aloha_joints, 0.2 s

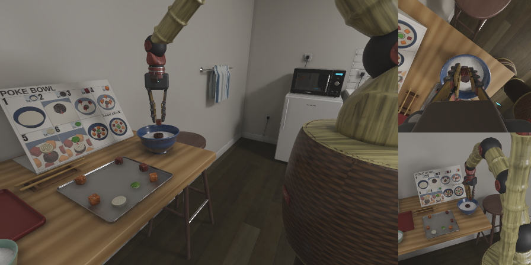R joints 26 38 22 69 1 50 49, 667 -303 996, 0 1 -100, -97 -25 0, 21. Torso joints 330. Base. Camera 391 497 1242, 12 -93 -35, -99 -13 2
[0.449, 0.671, 0.382, 1.211, 0.016, 0.874, 0.857, 0.16, 0.330, 0.000, 0.000, 0.000]

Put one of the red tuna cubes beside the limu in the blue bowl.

[0.450, 0.674, 0.383, 1.209, 0.007, 0.869, 0.863, 0.14, 0.330, 0.000, 0.000, 0.000]
